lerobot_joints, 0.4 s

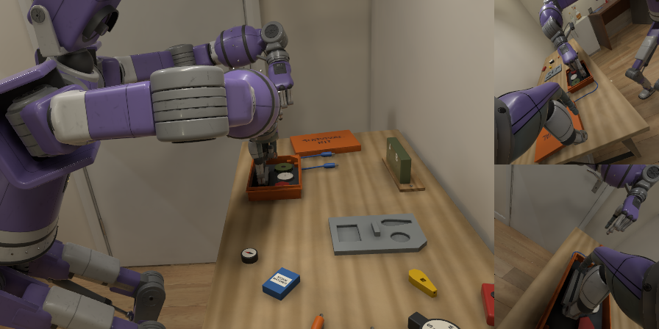R joints 138 45 -115 114 100 -36 -11, 473 -49 31, 0 0 -100, 28 96 0, 48, tips 15 5 125, 15 91 126, 6 45 63, -10 43 56. L joints 116 40 -71 65 114 -90 -73, 585 190 92, 0 0 -100, 15 99 0, 22, tips 16 -21 125, 15 -72 126, 7 -43 74, -10 -40 66. Torso joints 302. Base. Camera 307 -918 451, 14 90 -41, 97 -20 -11
{"right_j1.pos": 137.7, "right_j2.pos": 45.0, "right_j3.pos": -114.7, "right_j4.pos": 114.2, "right_j5.pos": 99.8, "right_j6.pos": -35.7, "right_j7.pos": -11.1, "right_grip.pos": 50, "right_thumb_x.pos": 15.2, "right_thumb_y.pos": 4.9, "right_thumb_z.pos": 124.6, "right_index_x.pos": 15.1, "right_index_y.pos": 91.0, "right_index_z.pos": 125.9, "right_middle_x.pos": 6.3, "right_middle_y.pos": 44.7, "right_middle_z.pos": 62.8, "right_ring_x.pos": -9.8, "right_ring_y.pos": 42.5, "right_ring_z.pos": 55.9, "left_j1.pos": 116.3, "left_j2.pos": 40.3, "left_j3.pos": -70.6, "left_j4.pos": 64.7, "left_j5.pos": 114.2, "left_j6.pos": -90.0, "left_j7.pos": -73.2, "left_grip.pos": 22, "left_thumb_x.pos": 15.5, "left_thumb_y.pos": -21.0, "left_thumb_z.pos": 124.7, "left_index_x.pos": 15.4, "left_index_y.pos": -72.0, "left_index_z.pos": 125.7, "left_middle_x.pos": 6.6, "left_middle_y.pos": -43.1, "left_middle_z.pos": 73.8, "left_ring_x.pos": -9.8, "left_ring_y.pos": -40.2, "left_ring_z.pos": 65.9, "t1.pos": 302.2, "forward.pos": 0.0, "left.pos": 0.0, "turn_left.pos": 0.0}

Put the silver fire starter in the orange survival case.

{"right_j1.pos": 137.2, "right_j2.pos": 44.9, "right_j3.pos": -114.9, "right_j4.pos": 114.1, "right_j5.pos": 99.2, "right_j6.pos": -35.3, "right_j7.pos": -11.0, "right_grip.pos": 34, "right_thumb_x.pos": 15.6, "right_thumb_y.pos": 13.9, "right_thumb_z.pos": 124.6, "right_index_x.pos": 15.3, "right_index_y.pos": 81.9, "right_index_z.pos": 126.3, "right_middle_x.pos": 6.3, "right_middle_y.pos": 44.7, "right_middle_z.pos": 62.8, "right_ring_x.pos": -9.8, "right_ring_y.pos": 42.6, "right_ring_z.pos": 55.8, "left_j1.pos": 116.3, "left_j2.pos": 40.3, "left_j3.pos": -70.6, "left_j4.pos": 64.7, "left_j5.pos": 114.2, "left_j6.pos": -90.0, "left_j7.pos": -73.2, "left_grip.pos": 23, "left_thumb_x.pos": 15.5, "left_thumb_y.pos": -20.6, "left_thumb_z.pos": 124.6, "left_index_x.pos": 15.4, "left_index_y.pos": -71.1, "left_index_z.pos": 125.7, "left_middle_x.pos": 6.5, "left_middle_y.pos": -43.3, "left_middle_z.pos": 73.9, "left_ring_x.pos": -9.8, "left_ring_y.pos": -40.2, "left_ring_z.pos": 66.0, "t1.pos": 302.2, "forward.pos": 0.0, "left.pos": 0.0, "turn_left.pos": 0.0}
